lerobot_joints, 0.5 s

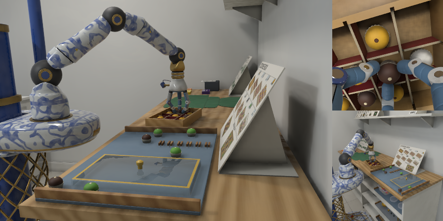R joints -28 47 12 78 -10 55 9, 515 323 43, 0 1 -100, 84 55 1, 29, tips 0 -21 147, 20 12 146, -20 12 147. Torso joints 505. Base. Camera 729 -1019 307, -20 96 -19, 98 19 -4
{"j1.pos": -28.1, "j2.pos": 47.2, "j3.pos": 11.6, "j4.pos": 78.2, "j5.pos": -10.1, "j6.pos": 55.2, "j7.pos": 8.5, "grip.pos": 20, "thumb_x.pos": 0.0, "thumb_y.pos": -20.8, "thumb_z.pos": 146.8, "index_x.pos": 19.7, "index_y.pos": 11.8, "index_z.pos": 146.5, "middle_x.pos": -20.2, "middle_y.pos": 12.0, "middle_z.pos": 146.9, "t1.pos": 504.7, "forward.pos": 0.0, "left.pos": 0.0, "turn_left.pos": 0.0}

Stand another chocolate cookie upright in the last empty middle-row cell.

{"j1.pos": -28.1, "j2.pos": 47.2, "j3.pos": 11.6, "j4.pos": 78.2, "j5.pos": -10.1, "j6.pos": 55.2, "j7.pos": 8.5, "grip.pos": 24, "thumb_x.pos": 0.0, "thumb_y.pos": -25.3, "thumb_z.pos": 146.7, "index_x.pos": 21.7, "index_y.pos": 12.8, "index_z.pos": 146.5, "middle_x.pos": -22.2, "middle_y.pos": 13.0, "middle_z.pos": 146.9, "t1.pos": 504.6, "forward.pos": 0.1, "left.pos": -0.3, "turn_left.pos": 0.0}
